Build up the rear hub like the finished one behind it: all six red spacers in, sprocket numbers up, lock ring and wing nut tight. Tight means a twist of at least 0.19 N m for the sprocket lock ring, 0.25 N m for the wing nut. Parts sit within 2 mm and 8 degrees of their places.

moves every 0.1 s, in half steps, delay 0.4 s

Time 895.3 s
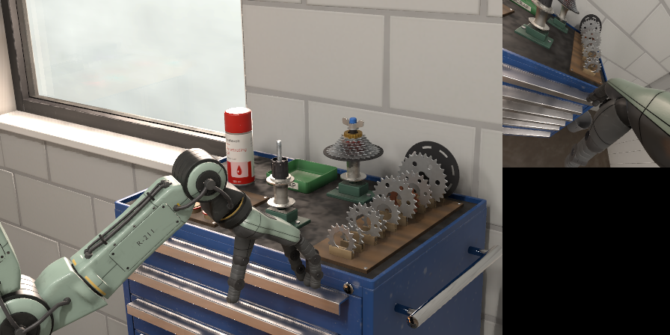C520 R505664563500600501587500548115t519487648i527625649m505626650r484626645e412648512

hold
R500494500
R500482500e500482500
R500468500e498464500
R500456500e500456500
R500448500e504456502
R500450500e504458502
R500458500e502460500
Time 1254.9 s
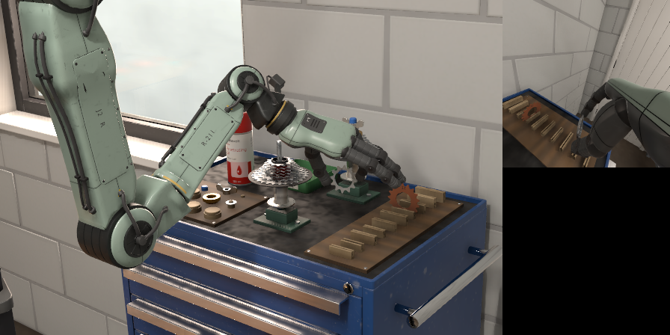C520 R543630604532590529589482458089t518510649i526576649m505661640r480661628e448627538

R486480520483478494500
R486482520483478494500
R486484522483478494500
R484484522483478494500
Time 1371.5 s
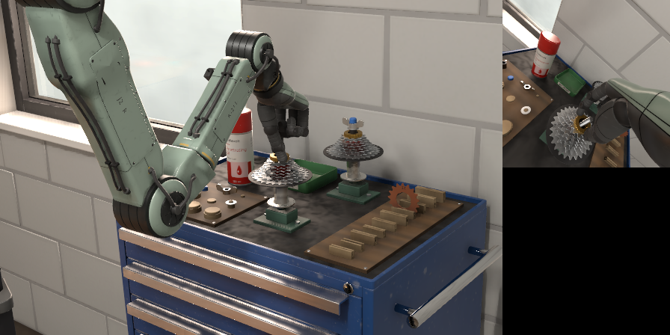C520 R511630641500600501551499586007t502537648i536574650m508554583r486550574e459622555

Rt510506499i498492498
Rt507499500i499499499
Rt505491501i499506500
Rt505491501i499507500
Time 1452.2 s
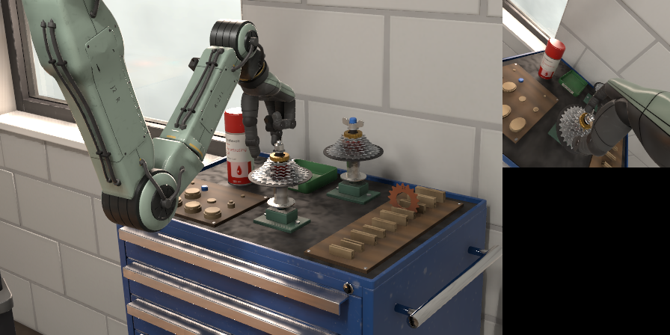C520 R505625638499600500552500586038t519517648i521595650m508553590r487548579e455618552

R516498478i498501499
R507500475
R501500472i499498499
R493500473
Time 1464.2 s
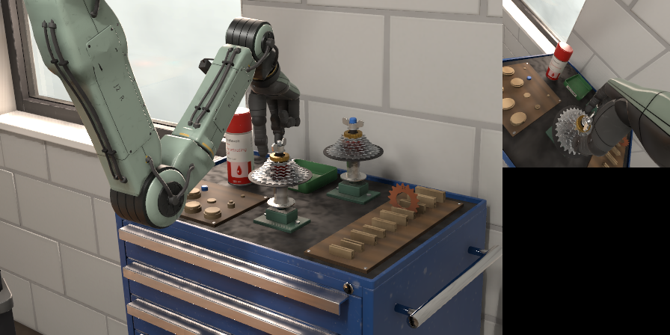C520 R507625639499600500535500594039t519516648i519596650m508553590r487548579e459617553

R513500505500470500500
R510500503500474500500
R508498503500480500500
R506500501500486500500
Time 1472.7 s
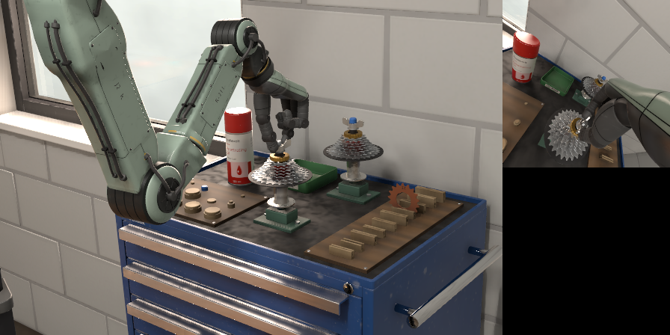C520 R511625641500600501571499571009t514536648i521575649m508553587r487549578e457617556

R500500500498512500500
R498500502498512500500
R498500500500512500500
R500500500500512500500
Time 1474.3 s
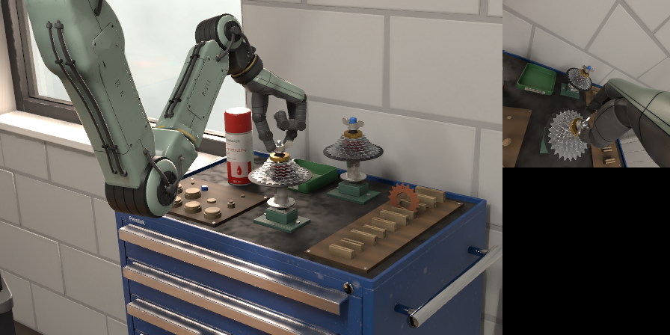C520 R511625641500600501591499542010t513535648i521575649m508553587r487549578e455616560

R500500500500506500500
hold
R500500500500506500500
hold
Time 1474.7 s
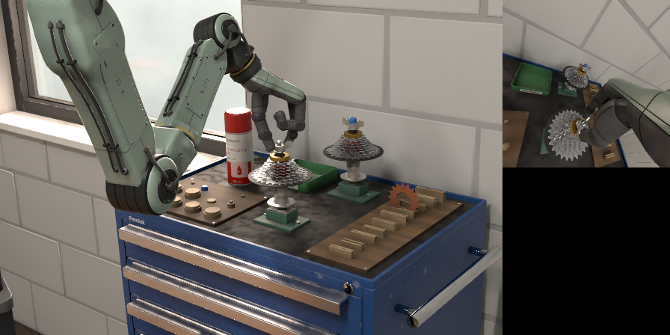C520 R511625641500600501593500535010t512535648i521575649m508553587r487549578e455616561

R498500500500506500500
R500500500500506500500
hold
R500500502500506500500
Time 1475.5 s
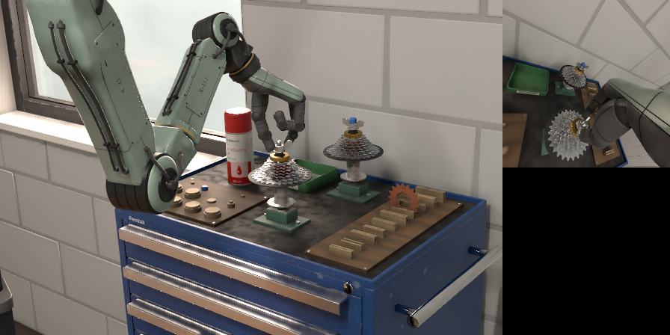C520 R511625641500600501595500531010t512535648i521576649m508553587r487549578e455615562

hold
R500500500500506500500
R500500500500506500500
R500500500500506500500
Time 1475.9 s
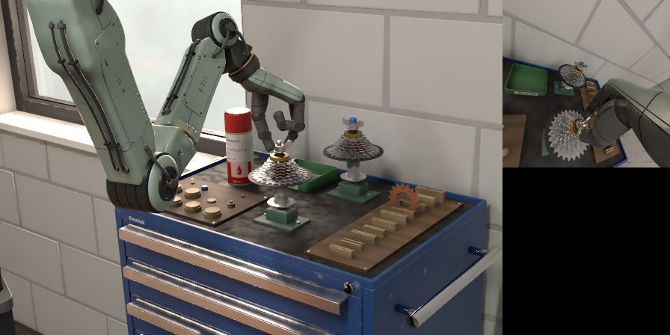C520 R511625641500600501596500527010t512535648i521576649m508553587r487549578e455615563

R500500500500506500500
R500500500500506500500
R500500502500506500500
R500500502500506500500
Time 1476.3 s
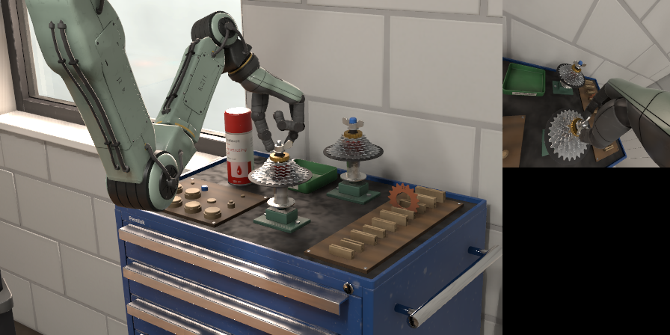C520 R511625641500600501597500524010t512535648i521576649m508553587r487549578e455615564

R498500500500506500500
hold
R500500502500506500500
hold
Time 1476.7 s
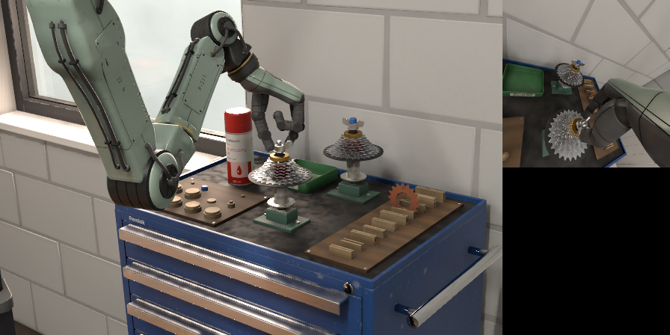C520 R511625641500600501598500522010t512535648i521576649m508553587r487549578e455615564

R500500502500506500500
hold
R500500502498506498500
R500500502498508498500
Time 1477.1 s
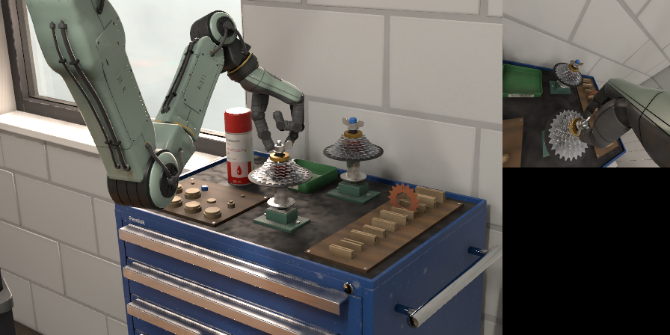C520 R511625641500600501598500519010t512535648i521576649m508553587r487549578e455615565

R498500502500510500500
R498500502500512500500
R500500502500512500500
R500500502500512500500
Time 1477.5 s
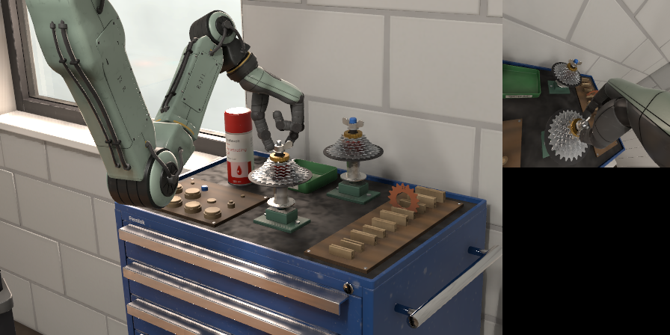C520 R512625641501600501599499516011t512534648i521576649m508553587r487549578e455614565

hold
hold
R500500500500494500500
R498500500500484500500
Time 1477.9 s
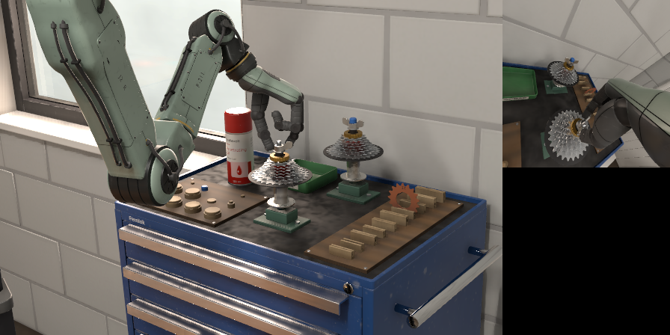C520 R512625641500600501600499508011t511535648i521576649m508553587r487549578e455614567

R498500502500476500500
R498500502500472500500
R498500500500470500500
R498500502500470500500
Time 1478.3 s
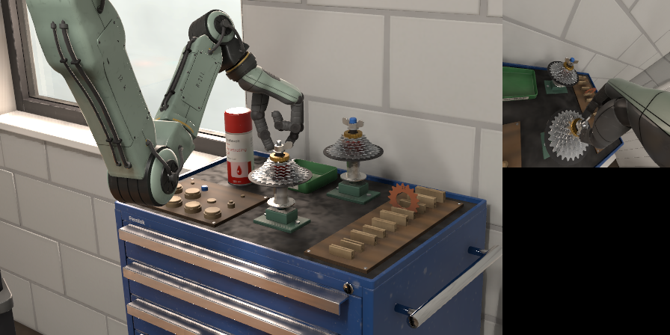C520 R511625641500600501599500514010t513535648i521576649m508553587r487549578e455614566

R498496502500470500500
R500492500500472500500t504499500i500501501m499500502r500500502
R500486500502474500500
R500480500500474500500t503500500
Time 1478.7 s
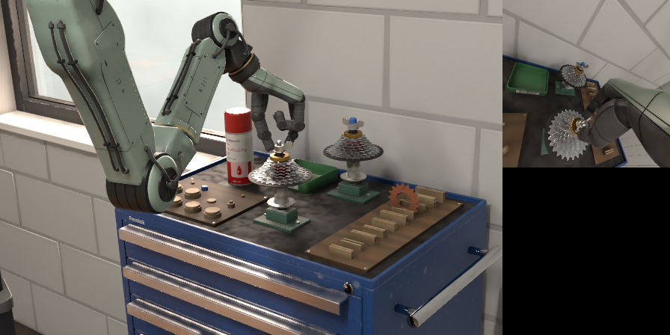C520 R511625641500600501593500536010t516535649i521577650m508553588r487549578e455616562

R502476500500478500500
R502474500500482502500t500501500
R500478500500486502500
R500484500500490500500t499500500
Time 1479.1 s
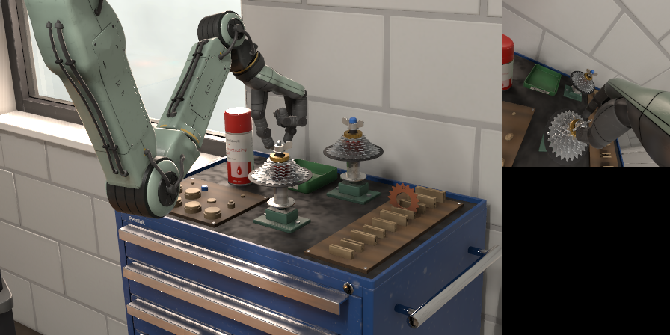C520 R511622641500600501585499553012t519534649i521578650m508553589r487549580e455616560

R500492498
R500496498
hold
hold
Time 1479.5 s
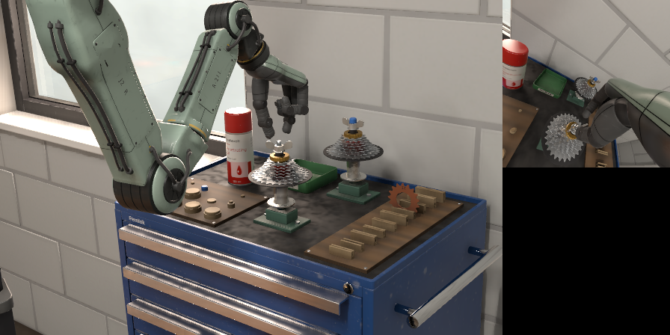C520 R511617642500600501577500564012t520535649i521578651m507553589r487549580e458615561

hold
Rt499495501i499507501
Rt499481502i498522502
Rt500466501i499533500
Rt501462498i500533497
Rt500472496i500525496
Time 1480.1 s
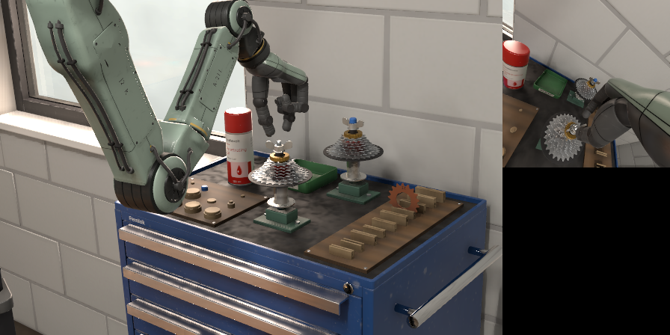C520 R511616641500600501576500565014t520533649i521580651m507553589r487549580e459615561

Rt500485497
hold
hold
R495500505500494500500t500506501i500498500
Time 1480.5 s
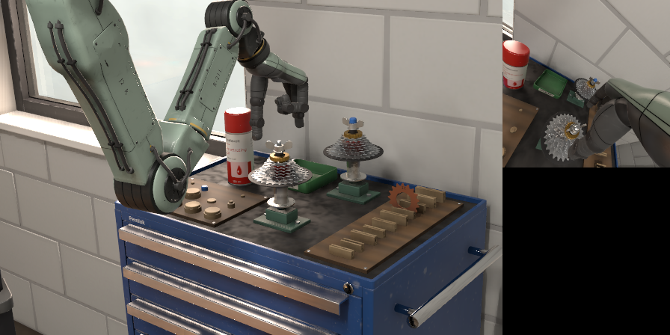C520 R511616641500600501576500565075t520493649i519620650m507553589r487549580e459615561

R489498509500488500500t500510501i500495501
R484498514500482500500t500512501i500493501
R478498519500476500500t500511500i500494500
R472498521500470500500t500510500i500495499
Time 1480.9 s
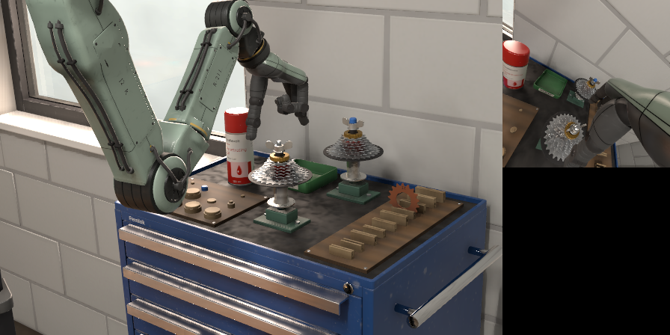C520 R511616641500600501576500565083t519487647i519625649m507553589r487549580e459615561

R469498524500468502500t500510500
R469498524500468502500t500509497i500499498
R469498526502468500500t500510490i500497499
R469500526502468500500t502510484i500493499
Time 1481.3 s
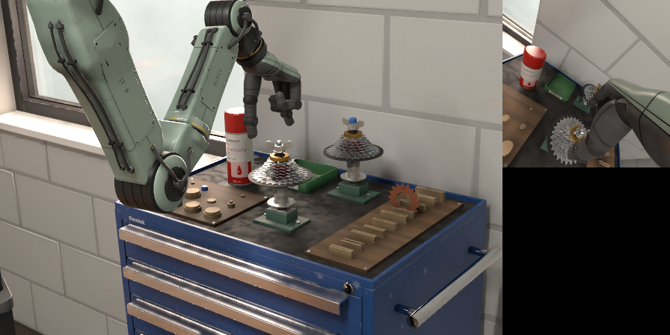C520 R507616645500600500564500577060t520502649i520610652m507553589r487549580e459615562

R469502524500468502500t502507487i500491495
R467504526500466502500t501506490i500490489
R465508528500466502500t501507495i502491485
R463514530500468500500t500508497i502492486
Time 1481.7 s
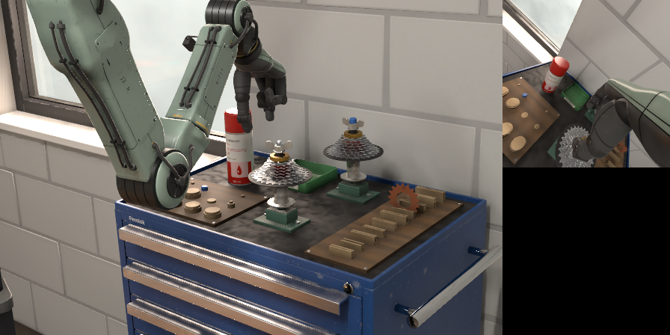C520 R499616651500600501543499590045t520516642i520607650m507553589r487549580e459614564

R462520533502468500500i502492492
R460524535502468502500t500506500i501491497
R460526535500468502500
R460528537500468500500t501502500i501495500
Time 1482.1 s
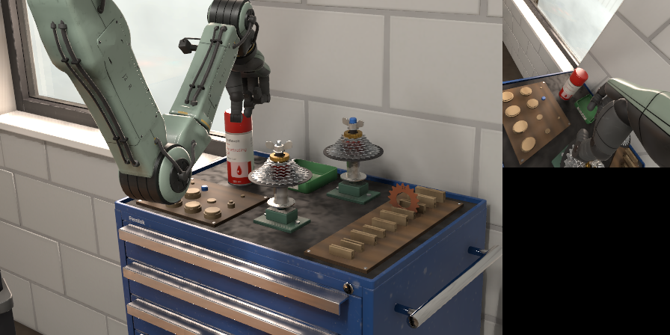C520 R491618658500600500515500599026t522527629i521591634m507553589r487549580e460613567

R458530539502468500500i500496500
R458532539502468502500i500497500
R459532541500468502500t500497500
R461534543500468500500t500502499i501496498m501500499r500500499
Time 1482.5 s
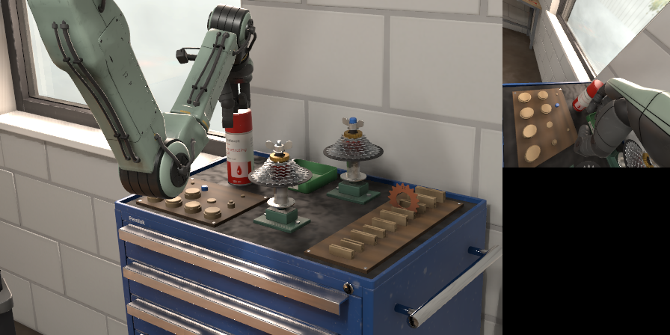C520 R483623665499600500493500600016t522532629i523582631m507553589r487549580e459612569

R465540542502468500500t499501500i500499500m501500500r500499500
R472552539502468502500t500501500i500499500
R480564537502470502500t500501501i500502501m500500501
R488572532502474500500t500501500i500501500
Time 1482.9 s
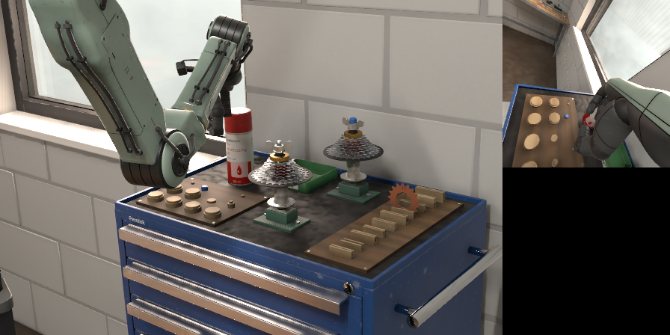C520 R473631675499600499465501594015t523531629i523579630m508553589r487549580e459608576

R493574527502476500500
R496570521502484500500
R498560514502492500500
R499546508
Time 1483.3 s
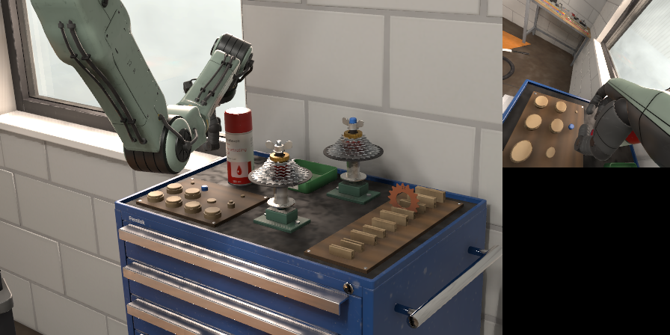C520 R468643683499600499446500584013t522533629i523579631m508553589r487548580e459605581

R502532504
R502518500
hold
R500500498500500500500
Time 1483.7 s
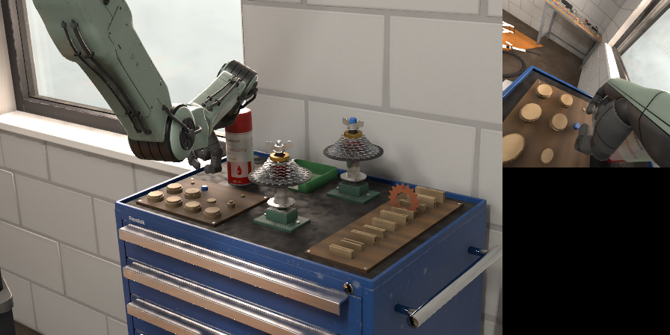C520 R467658687499600499437500578013t522534629i523579630m508553590r487548580e461601587

hold
R500500500
R502508500
R502516500
R500522502
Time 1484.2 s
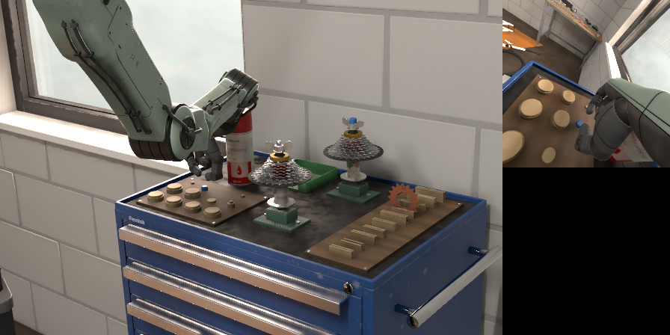C520 R467661687499600500437500578013t522534629i523579630m508553590r487548580e461601586

R498522502
R498512500
R500502500
hold
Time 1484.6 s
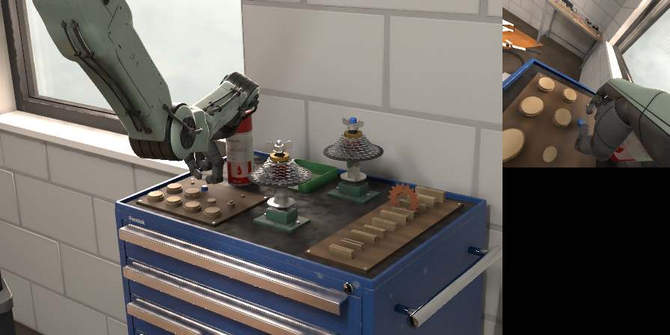C520 R468664687499600499437500578013t522534629i523579630m508553590r487548580e461601587

hold
R500502500
R500504500
R500506500
R500506500
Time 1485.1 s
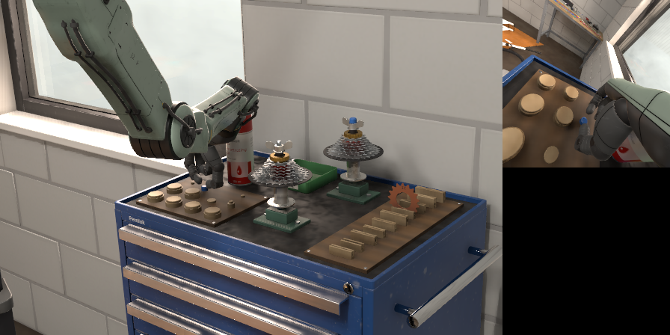C520 R467665688499600500437500578013t522534629i523579630m508553590r487548580e461601587

R500504500
R500504500
R500504500
R500504500
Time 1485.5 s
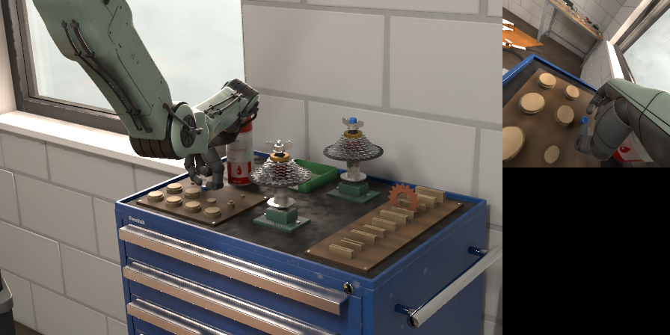C520 R467667688499600499437500578013t522534629i523579630m508553590r487548580e461601587

R500504500
R500504500
R500504498
R500504498
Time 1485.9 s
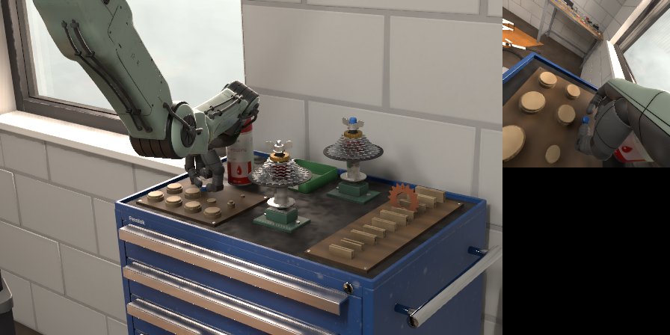C520 R467667688499600499437500578013t522534629i523579630m508553590r487548580e461601587

R500500500
hold
Ri500501501
hold
Ri499501501
hold
Rt500501500i500499500
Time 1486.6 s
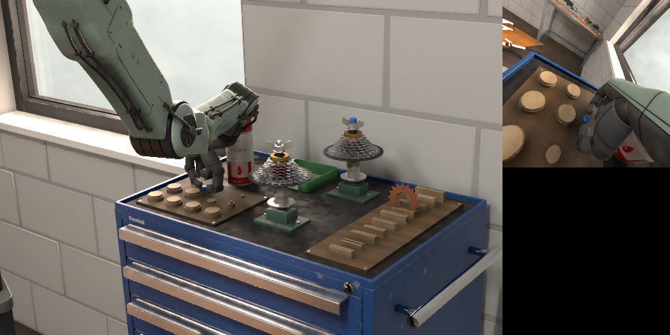C520 R467668688499600500437500578013t522534629i523579630m508553590r487548580e461601587

R500502498502500502500t500505500i501495500
R500502498504500504500
Ri501495500
Ri500495500
Rt500501500i500495500
Rt500502500
R500502500t500499500i500500499
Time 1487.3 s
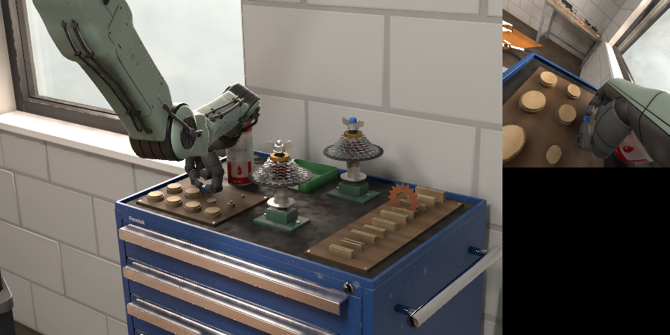C520 R467668688498600502437497578006t522538629i524574630m508553590r487548580e461601586

Rt500501498i500498498m500500497r500501497
Rm500499496r500500496
Rt500503499i500496499
Ri500497500m500500496r500500497
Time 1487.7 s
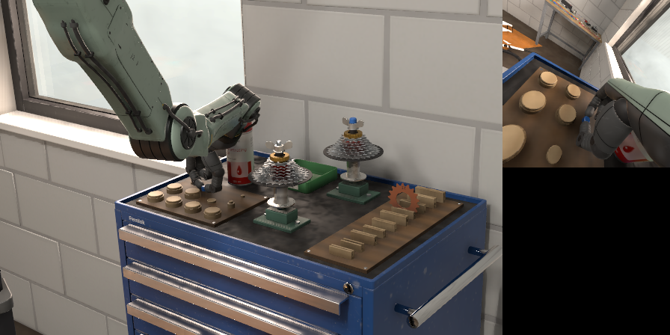C520 R467668688497600502437497578003t522539629i524570631m508553590r487548580e461601586

Rm500500496r500500497
Rt501503499m500500496r500500497
Rt501504499i501497499m500500496r500501497
R500500500r500501497
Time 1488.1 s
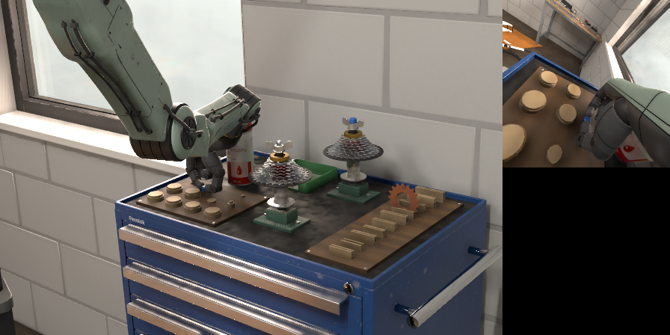C520 R467668688497600502437497578003t522539628i524569630m508552586r487548576e461601586

R500498500m500501497
Rr500501498
R500494500
R500492500
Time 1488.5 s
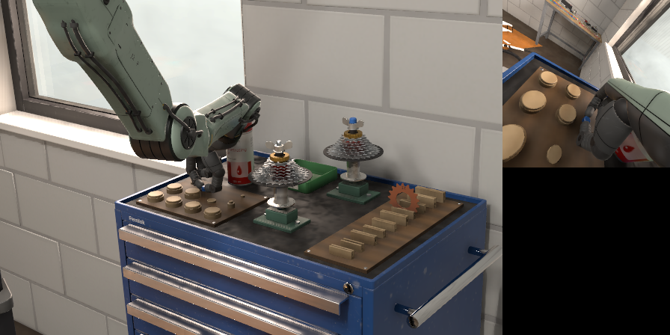C520 R467668688497600502437497578002t522540628i525569630m508552580r487549571e461601586

R500494500
hold
hold
hold
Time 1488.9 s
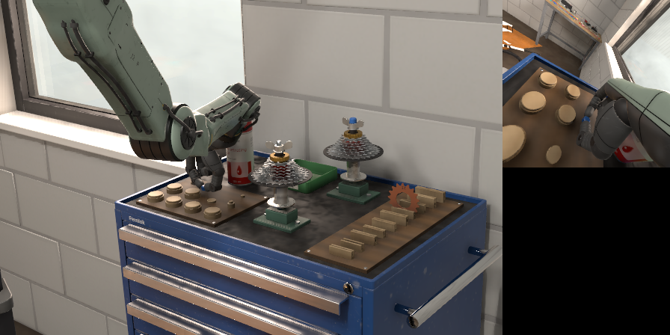C520 R467667688497600502437497578002t522540628i525569630m508553578r487550569e461601586

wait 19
R500488500
R500472498
R501460494500502500500
R505450489500506500500
R512442482500510500500
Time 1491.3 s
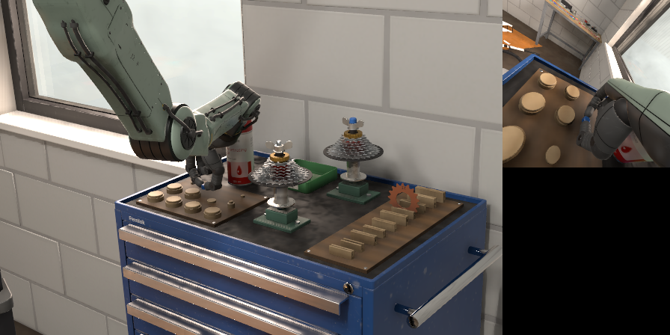C520 R467667688497600501437497578002t522540628i525569630m508553578r487550569e461601586

R515438474498514500500
R517436470498518500500
R518436468498520500500
R520440465500518500500
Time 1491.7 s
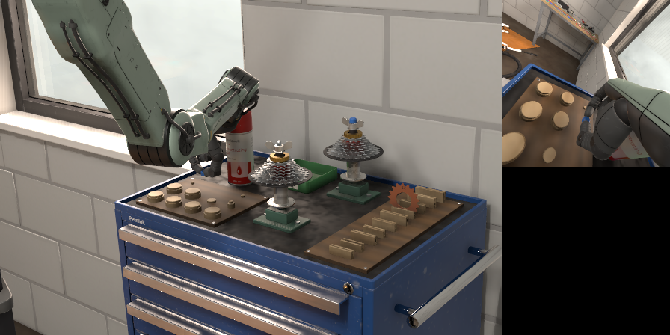C520 R468657686498600502440497580002t522540628i525569630m508553578r487550569e461603584

R524448463498518500500
R534456462498520500500
R543464459498522500500
R547466456498520500500
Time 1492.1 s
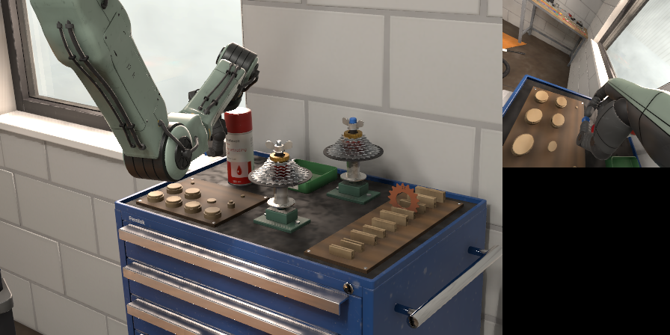C520 R472642679498600503452497587002t522540628i525569630m508553578r487550569e460607578

R547464454498520500500t501503499i500496498r500501500
R547464454498522500500
R547466454498520500500
R547466456498520500500
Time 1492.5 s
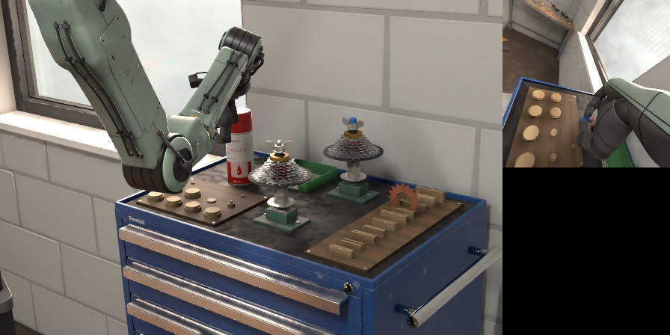C520 R479633670498600503466497594002t522540628i525569630m508553578r487550569e460610572

R549470458498522500500
R551480456498522500500
R553488454500522500500
R555494453500522500500
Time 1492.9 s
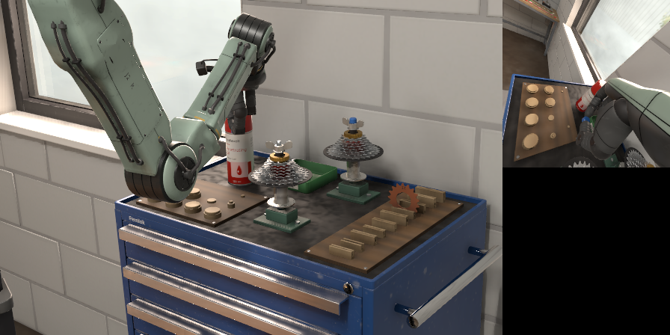C520 R491624659499600503483497599002t523540628i524569630m508553578r487551569e463612566

R555498453498520500500
R548504460498518498500
R539510471498516498500
R526514483498510500500
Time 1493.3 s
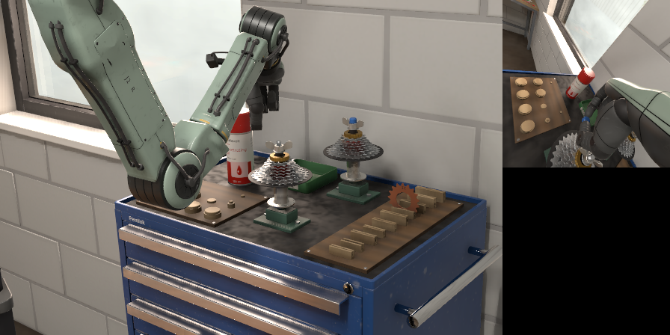C520 R502620648499600504501496600002t523540628i524569630m508553578r487551569e465614561

R517514490500506500500
R507510495
hold
hold
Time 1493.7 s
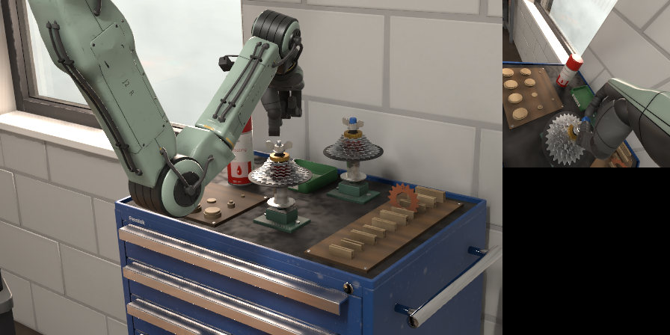C520 R511622641499600503512497599002t523540628i524569630m508553578r487551569e465615557

hold
R498502502
R498506502
R498506502
R498504502
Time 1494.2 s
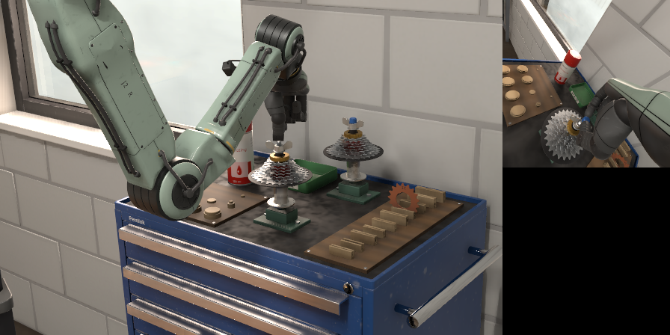C520 R512623640499600503513497599002t523540628i524569630m508553578r487551569e465615556

hold
hold
hold
hold
